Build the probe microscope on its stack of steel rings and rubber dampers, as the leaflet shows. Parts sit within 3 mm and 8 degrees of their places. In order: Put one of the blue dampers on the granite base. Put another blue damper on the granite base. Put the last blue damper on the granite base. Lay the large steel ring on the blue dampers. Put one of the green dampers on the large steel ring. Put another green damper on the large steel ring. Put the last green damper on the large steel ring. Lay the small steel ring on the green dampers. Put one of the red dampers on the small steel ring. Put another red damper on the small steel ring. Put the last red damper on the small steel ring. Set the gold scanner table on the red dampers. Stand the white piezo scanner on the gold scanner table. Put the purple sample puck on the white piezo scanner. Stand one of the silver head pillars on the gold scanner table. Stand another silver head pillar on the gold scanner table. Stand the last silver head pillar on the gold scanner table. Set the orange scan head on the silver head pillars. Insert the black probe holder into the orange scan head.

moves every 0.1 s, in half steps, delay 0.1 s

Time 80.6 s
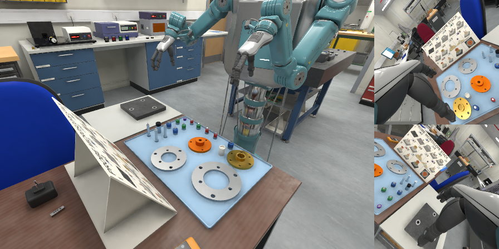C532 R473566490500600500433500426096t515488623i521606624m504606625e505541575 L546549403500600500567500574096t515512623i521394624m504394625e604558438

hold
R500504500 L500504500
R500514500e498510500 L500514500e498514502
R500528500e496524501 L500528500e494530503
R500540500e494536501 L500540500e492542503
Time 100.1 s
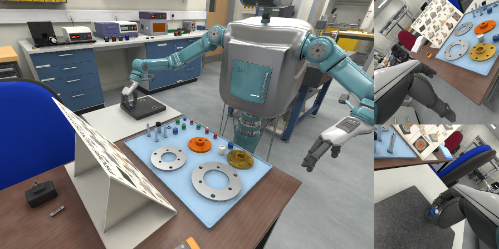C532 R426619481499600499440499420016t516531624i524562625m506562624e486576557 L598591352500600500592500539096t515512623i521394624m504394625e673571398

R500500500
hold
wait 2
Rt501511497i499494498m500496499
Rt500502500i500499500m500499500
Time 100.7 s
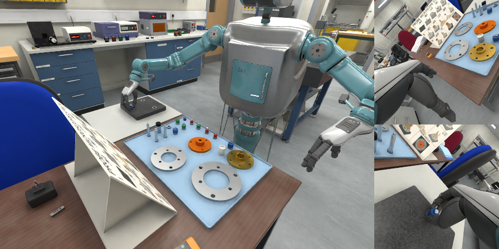C532 R426619481499600500440499420016t516531624i524562626m506562624e485576557 L598591352500600500592500539096t515512623i521394624m504394625e673571398

Rt500499500i500501500m500501500
Rt500499500i500502500m500501500
R500502500t500498500i500502500m500502500
Rt500498500i500503500m500503500
Rt500493500i500508500m500508500
Rt500491500i499510500m500510500
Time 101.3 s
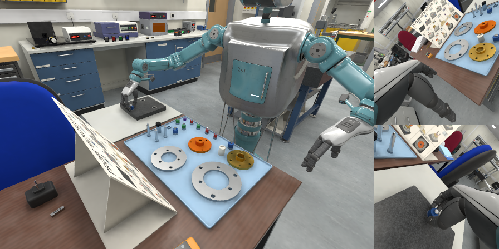C532 R426619481499600500440499420021t515528625i525565626m506565625e486576557 L598591352500600500592500539096t515512623i521394624m504394625e673571398

Rm501507500
hold
Ri500501500
hold
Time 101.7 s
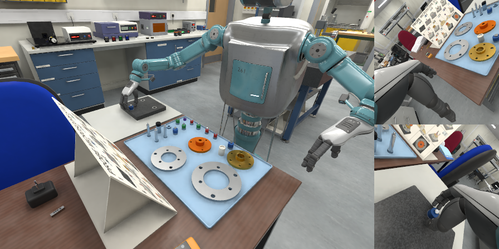C532 R426619481499600500440499420039t515520625i524575626m507574625e486576557 L598591352500600500592500539096t515512623i521394624m504394625e673571398

R500494500
R500484500
R500470498
R502460498
R507458493
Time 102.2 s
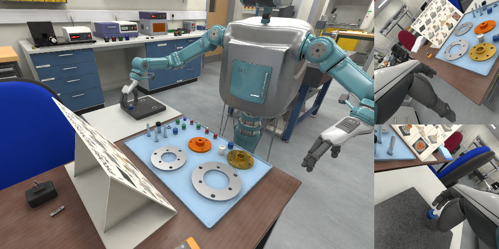C532 R426616481499600500440499420040t515520625i524574626m507574625e485575557 L598591352500600500592500539096t515512623i521394624m504394625e673571398

R522462483
R535470475500498498500
R544476469500494498500
R548482467500490500500
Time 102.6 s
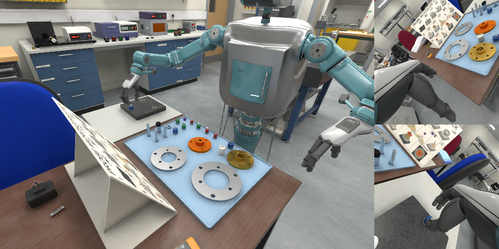C532 R430608478500600500440499420040t515520625i524574626m507574625e484573557 L598591352501600500592499539096t515512623i521394624m504394625e673571398

R553486464500488500500
R557488459500486498500
R557490459500486498500
R559492459500486500500
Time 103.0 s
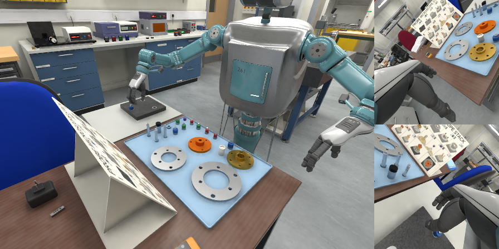C532 R441605470500600500447500415040t515520625i524574626m507574625e483574555 L598591352501600500592499539096t515512623i521394624m504394625e673571398

R560494457500486500500
R562496454500486500500
R562498454500486498500
R562500454500486498500
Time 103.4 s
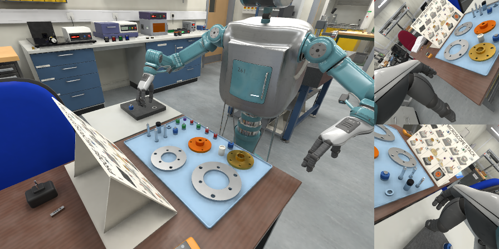C532 R454603461500600500456500410040t515520625i524574626m507574625e483577550 L598591352501600500592499539096t515512623i521394624m504394625e673571398

R562502454500486500500
R562504454500486500500
R562502454500486500500
R560502457500486500500
